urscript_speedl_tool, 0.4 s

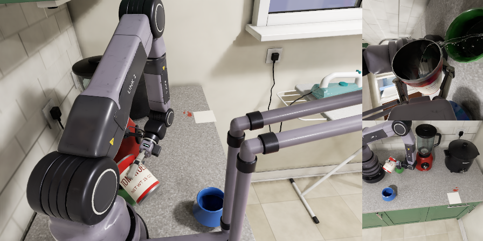R -148 459 405, -36 40 -84, -16 86 48, 71. Camera 610, -3 57 82, 100 5 0

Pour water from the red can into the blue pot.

speedl(in_tool([-0.059, -0.014, -0.012, -0.30, 0.13, -0.47]), a=5)
rq_move(84)
